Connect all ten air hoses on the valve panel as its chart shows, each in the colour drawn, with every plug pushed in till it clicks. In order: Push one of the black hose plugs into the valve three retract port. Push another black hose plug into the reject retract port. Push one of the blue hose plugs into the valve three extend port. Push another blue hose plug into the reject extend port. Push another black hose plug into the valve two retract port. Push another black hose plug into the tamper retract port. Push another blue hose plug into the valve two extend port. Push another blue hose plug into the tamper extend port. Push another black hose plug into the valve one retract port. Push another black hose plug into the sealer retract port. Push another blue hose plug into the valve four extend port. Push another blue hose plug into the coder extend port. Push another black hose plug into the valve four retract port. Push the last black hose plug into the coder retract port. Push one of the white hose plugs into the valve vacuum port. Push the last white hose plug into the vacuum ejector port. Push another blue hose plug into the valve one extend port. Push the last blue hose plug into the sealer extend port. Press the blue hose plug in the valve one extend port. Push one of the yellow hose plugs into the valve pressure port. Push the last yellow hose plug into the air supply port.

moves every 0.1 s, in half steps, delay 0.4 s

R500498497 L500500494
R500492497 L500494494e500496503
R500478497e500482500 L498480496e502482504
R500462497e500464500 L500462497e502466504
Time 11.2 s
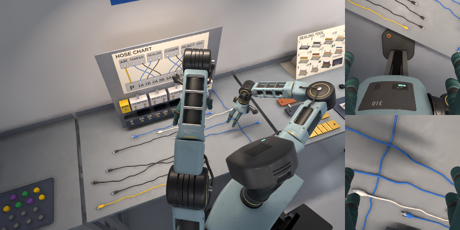C552 R588749433500600500427500432112t519434631i519566631m481566631r481434631e640660388 L515647361500600500573500568112t519566631i519434631m481434631r481566631e507625292

R500448497e500452500 L500450497e502452504
R500448497e500450503 L501448496e500448503
R500460497e500462503 L500460494e500460503
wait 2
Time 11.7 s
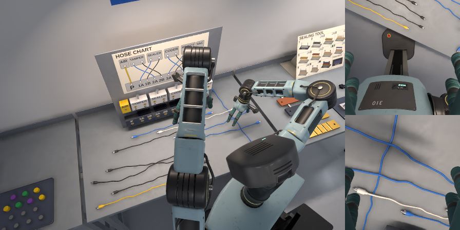C552 R588747433500600500427500432112t519434631i519566631m481566631r481434631e640657388 L515644361500600500573500568112t519566631i519434631m481434631r481566631e507623292

R500496497
hold
hold
hold
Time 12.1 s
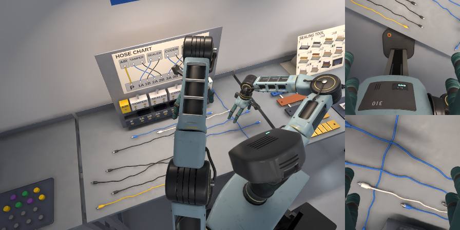C552 R588740433500600500427500432112t519434631i519566631m481566631r481434631e640651388 L515638361500600500573500568112t519566631i519434631m481434631r481566631e507616292

hold
hold
hold
hold
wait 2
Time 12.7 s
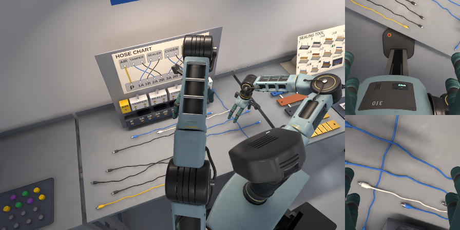C552 R588740433500600500427500432112t519434631i519566631m481566631r481434631e640650388 L515637361500600500573500568112t519566631i519434631m481434631r481566631e507616292

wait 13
R495498493500498503500
R487500488496498507500
R475500480494496516500e501500499
R460500472489494525500e503504500
R447498466486490533500e503500497
R434492462487490542500e506504497
R424486461487490550500e507504495
R412478464489492557500e508502494
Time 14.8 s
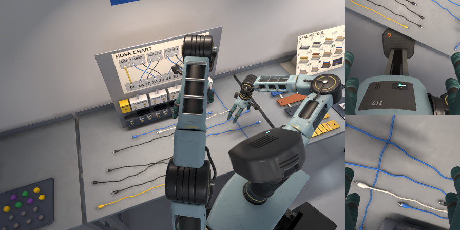C552 R586740432497600498428496431112t519434631i519566631m481566631r481434631e640651388 L515637361500600500573500568112t519566631i519434631m481434631r481566631e507616292

R404468470491496564500e510508495
R401458481495502571500e510508495
R402446498501510574500e512508492
R410440516508520572500e512508492
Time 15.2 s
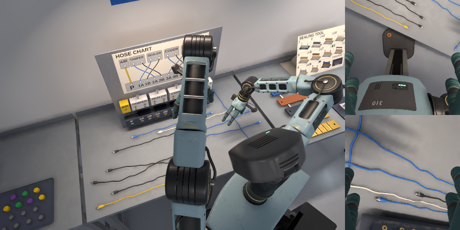C552 R578740427481598491433480429112t519434631i519566631m481566631r481434631e640650387 L515637361500600500573500568112t519566631i519434631m481434631r481566631e507616292

R423438538513530569500e514508491
R442440558520542561500e514510491
R467450578522552550500e514510491
R498468589522562536500e516512488
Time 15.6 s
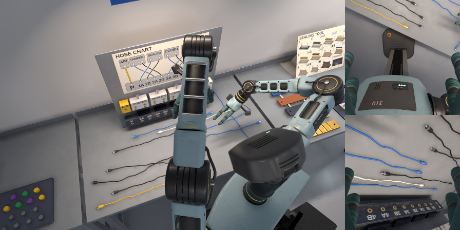C552 R562735423449585486446455429112t519434631i519566631m481566631r481434631e642651386 L515637361500600500573500568112t519566631i519434631m481434631r481566631e507615292

R527494592516568518500e515512489
R555524585508572500500e515512489
R580554567499570480500e516512488
R604584537485566463500e516514488
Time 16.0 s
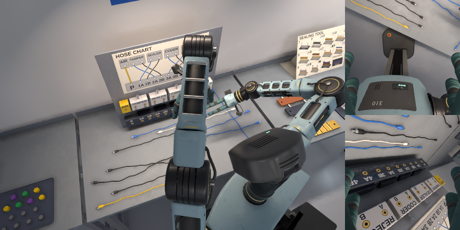C552 R549723431419559505453441434112t519434631i519566631m481566631r481434631e643652385 L515637361500600500573500568112t519566631i519434631m481434631r481566631e507615292

R633608504467564441500e515510486
R666614474452564422500e513504485
R688600441440560411500e508498485
R695576403430554405500e508494485
